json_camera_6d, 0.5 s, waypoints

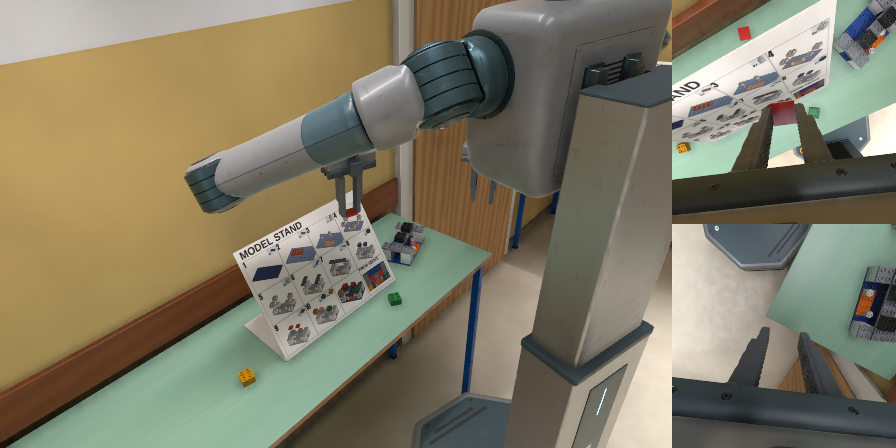R 431 -78 1301, 8 85 52, -89 -17 41, 39. L 36 -38 1146, 4 80 59, 90 -29 32, 31. Base. Camera 853, -8 -85 -52
{"right": {"position": [0.431, -0.078, 1.301], "rotation": [-0.439, 0.500, -0.747, -0.895, -0.165, 0.415], "gripper": 0.039}, "left": {"position": [0.036, -0.038, 1.146], "rotation": [-0.431, -0.521, 0.737, 0.901, -0.287, 0.324], "gripper": 0.031}, "base": [0.000, 0.000, 0.000]}

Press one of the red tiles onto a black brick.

{"right": {"position": [0.432, -0.078, 1.301], "rotation": [-0.439, 0.499, -0.747, -0.895, -0.166, 0.415], "gripper": 0.039}, "left": {"position": [0.169, -0.035, 1.316], "rotation": [0.196, -0.612, 0.766, 0.975, 0.036, -0.221], "gripper": 0.000}, "base": [0.000, 0.000, 0.000]}
